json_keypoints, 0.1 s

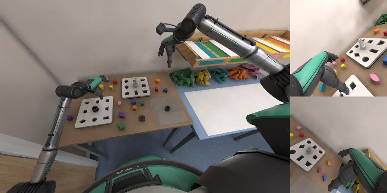R 535 -264 1076, 0 0 -100, 100 0 0, 96, tips 15 -12 123, 24 105 124, 6 106 125, -10 40 66, -21 39 60. L 559 95 919, 28 -18 -95, -86 39 -32, 96, tips 15 12 123, 21 -106 124, 4 -106 125, -13 -107 122, -28 -104 102. Base. Camera 105 -22 1352, 60 -19 -78, -28 -96 2
{"right": {"points": [535.5, -264.4, 1195.7, 477.4, -264.2, 1075.7, 593.4, -264.4, 1075.6], "thumb": [15.0, -12.3, 123.0], "index": [23.7, 105.4, 124.3], "middle": [5.9, 106.1, 125.3], "ring": [-10.1, 39.8, 66.3], "little": [-21.4, 38.8, 59.6]}, "left": {"points": [526.3, 115.8, 1032.1, 509.3, 117.4, 899.9, 609.3, 72.0, 937.4], "thumb": [15.1, 12.0, 123.1], "index": [21.1, -105.7, 124.2], "middle": [4.0, -106.2, 125.3], "ring": [-12.5, -106.8, 121.6], "little": [-28.1, -104.4, 102.2]}, "base": [0.0, 0.0, 0.000]}

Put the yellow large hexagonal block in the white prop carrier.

{"right": {"points": [535.5, -264.5, 1195.7, 477.5, -264.3, 1075.7, 593.5, -264.4, 1075.7], "thumb": [14.9, -11.9, 123.1], "index": [23.8, 105.4, 124.3], "middle": [5.4, 106.2, 125.3], "ring": [-10.2, 40.0, 66.2], "little": [-21.0, 38.8, 59.9]}, "left": {"points": [526.3, 115.7, 1032.2, 509.4, 117.3, 900.0, 609.3, 72.0, 937.5], "middle": [3.9, -106.2, 125.3], "ring": [-12.6, -106.9, 121.5]}, "base": [-2.3, -4.6, 0.041]}
